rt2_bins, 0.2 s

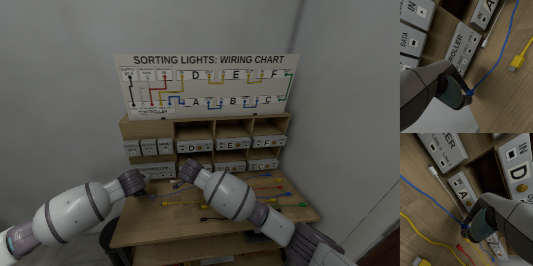R 734 -28 69, 9 -46 -88, 98 18 0, 2, tips 21 42 153, 24 74 155, 9 56 78. L 680 325 59, 7 47 -88, -99 14 0, 2, tips 22 -42 153, 24 -73 156, 9 -56 78. Base. Head 0 29. Camera 157 0 694, 88 0 -48, 0 -100 0

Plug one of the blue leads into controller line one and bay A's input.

0 129 129 129 130 126 125 255 128 128 128 128 128 128 128 128 128 129 125 130 127 128 110 254 128 127 128 128 128 127 128 128 128 128 128 128 128 128
